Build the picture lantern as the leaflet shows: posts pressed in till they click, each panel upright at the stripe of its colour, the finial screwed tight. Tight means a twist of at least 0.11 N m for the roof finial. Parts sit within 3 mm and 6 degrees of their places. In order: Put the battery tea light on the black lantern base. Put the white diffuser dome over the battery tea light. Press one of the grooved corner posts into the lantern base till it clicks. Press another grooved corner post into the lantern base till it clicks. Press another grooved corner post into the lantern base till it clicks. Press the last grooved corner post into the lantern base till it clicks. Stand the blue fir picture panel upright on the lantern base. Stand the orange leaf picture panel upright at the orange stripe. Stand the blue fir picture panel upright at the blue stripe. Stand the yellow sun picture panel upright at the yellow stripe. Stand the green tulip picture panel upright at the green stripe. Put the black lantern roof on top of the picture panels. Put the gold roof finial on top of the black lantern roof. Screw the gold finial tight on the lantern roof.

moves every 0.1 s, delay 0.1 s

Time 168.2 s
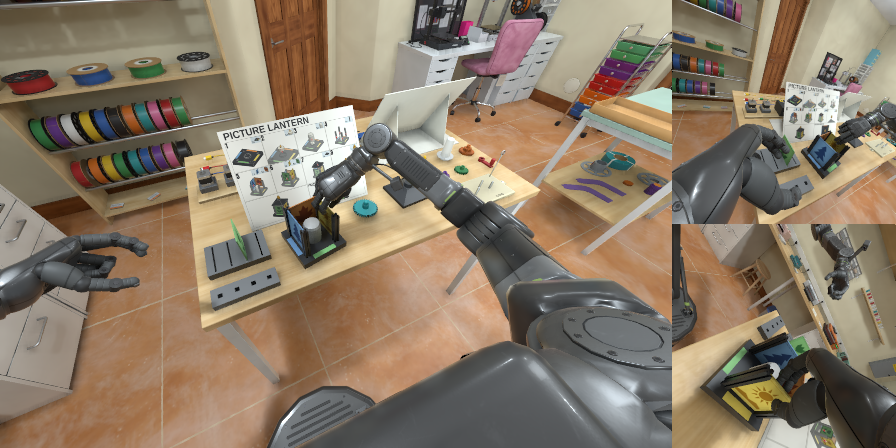C548 R495619373472593522421491439017t515531625i524562625m506563625r490541564l478539558e575590324 L415589308579557524529500404050t515485624i524421626m506420625r490460567l478461560e368570196 E477548

R473477486498503499500
R459484485498504498500r500499501l500500501
R450490485497504498500r500499501
R446493484497505498500
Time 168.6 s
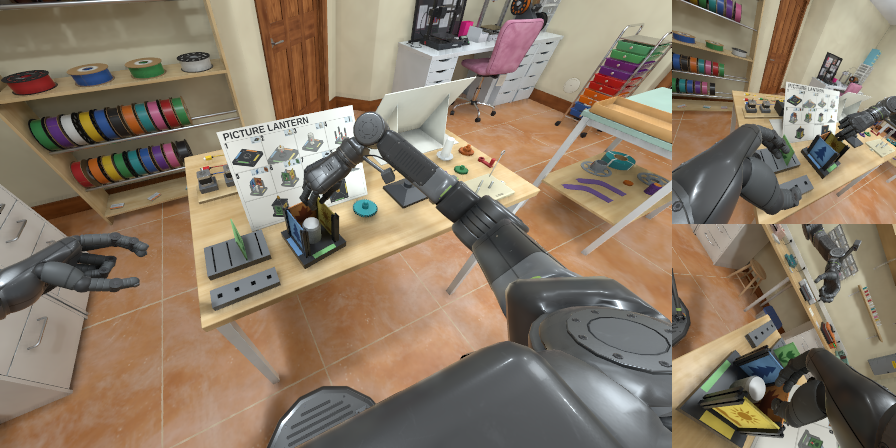C548 R484611368475594521419491443015t515532625i524562625m506562625r490540565l479539559e567588327 L415589308579557524529500404050t515485624i524421626m506420625r490460567l478461560e367570196 E477548

R447495484497506498500
R448498485498506498500
R448502484498505498500
R448506484497505498500
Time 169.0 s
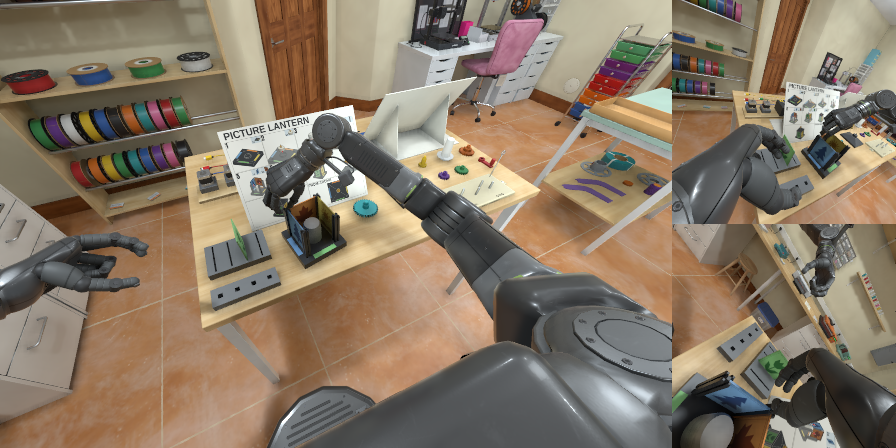C548 R463610363479596519414492449015t515532625i524562625m506562625r490540566l478539559e551588330 L415589308579557524529500404050t515485624i524421626m506420625r490460567l478461560e368570196 E477548

R450508484497505498500e460497500
R452509486498505499500
R459508488499504499500
R470506490499503499500
